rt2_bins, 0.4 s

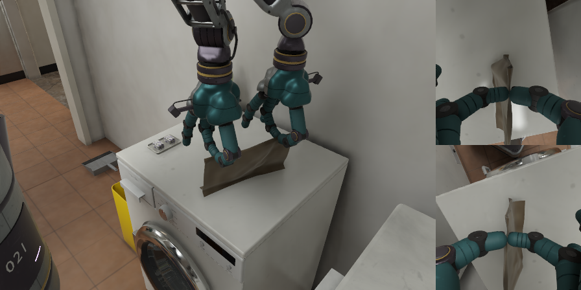R 542 334 975, 3 -3 -100, -46 89 -4, 0, tips 0 -17 208, 37 134 228, 0 10 211, -37 133 228. L 728 426 977, 0 1 -100, 46 -89 -1, 0, tips 0 16 208, 37 -133 228, 0 -11 211, -37 -133 228. Camera 540 -378 1506, 0 83 -56, 100 0 0

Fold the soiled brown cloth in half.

0 150 110 142 129 126 95 255 128 128 128 128 129 127 128 128 128 128 129 127 158 86 142 129 128 95 255 128 128 128 128 127 127 128 128 128 128 128 128
